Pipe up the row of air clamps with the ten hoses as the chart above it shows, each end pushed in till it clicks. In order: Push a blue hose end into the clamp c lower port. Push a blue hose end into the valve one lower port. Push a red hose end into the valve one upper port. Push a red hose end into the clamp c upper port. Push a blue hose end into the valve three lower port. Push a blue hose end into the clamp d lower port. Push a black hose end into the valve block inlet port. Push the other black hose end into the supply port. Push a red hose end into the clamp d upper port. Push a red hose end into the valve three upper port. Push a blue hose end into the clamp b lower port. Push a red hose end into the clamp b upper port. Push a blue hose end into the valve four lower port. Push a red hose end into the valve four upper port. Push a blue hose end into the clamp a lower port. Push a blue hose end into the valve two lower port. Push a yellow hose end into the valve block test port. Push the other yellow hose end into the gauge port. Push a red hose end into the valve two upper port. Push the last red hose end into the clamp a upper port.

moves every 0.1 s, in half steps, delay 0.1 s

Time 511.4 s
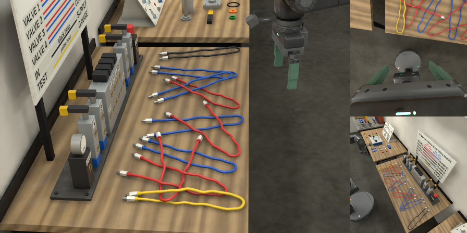C533 R560666548501600500489500599110e650588546

hold
B501497499
B505491496
B511482492
B516472488
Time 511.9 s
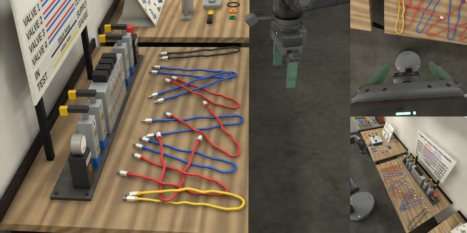C533 R558666553501600501491499600110e648588549

B520463485
B524456482
B527451479
B530446476
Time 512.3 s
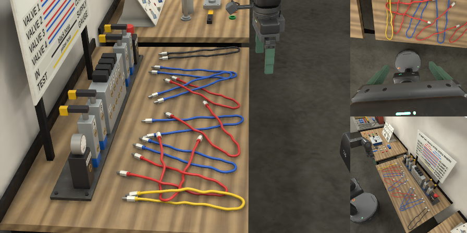C533 R548666572501600500495500600110e639588562

B531442475
B532440475
B532440474
B532441474
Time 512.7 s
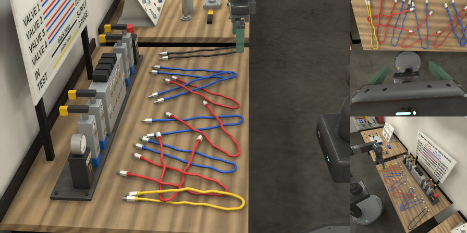C533 R533666609501600500504500600110e622588594

B531444476
B529448478
B525454480
B521461483
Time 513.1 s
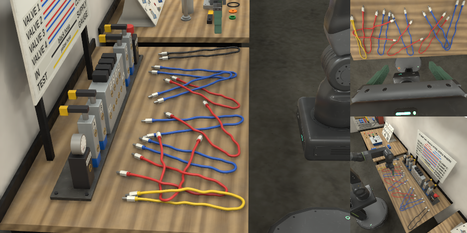C533 R522666640501600500510500599110e610588619

B517469487
B513477491
B508486494
R502498496
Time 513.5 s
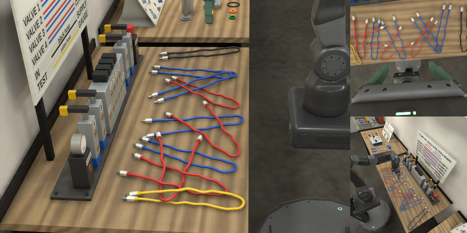C533 R519666654501600500513500599110e606588629

hold
hold
hold
hold
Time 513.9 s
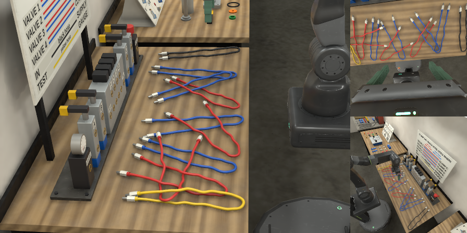C533 R519666654501600500513500599110e606588630

E504501
E524506
E553514
E578520
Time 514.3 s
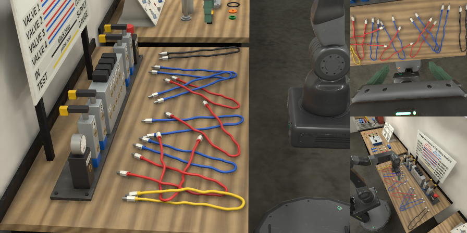C533 R519666654501600500513500599110e606588630

E586522
E570518
hold
hold
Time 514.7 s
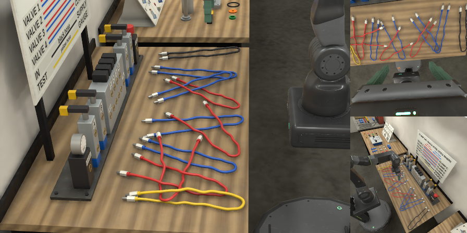C533 R519666654501600500513500599110e606588630

hold
hold
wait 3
R502502500
R502510500e500510500
